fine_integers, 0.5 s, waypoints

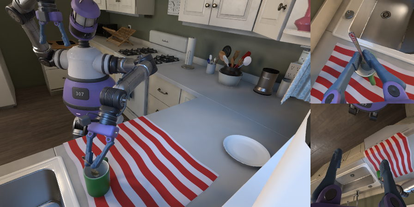R 373 49 1305, 0 0 -100, 0 100 0, 100. L 761 377 1049, 67 -12 -73, -18 -98 0, 5. Camera 1100 587 1471, -87 -9 -49, -14 99 7
37321,4900,130457,3,-31415,-21,10000,76113,37712,104883,28565,-2545,11211,509

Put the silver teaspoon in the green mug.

37297,4903,130476,5,-31418,-20,10000,76063,37709,100906,28559,-2540,11212,2009
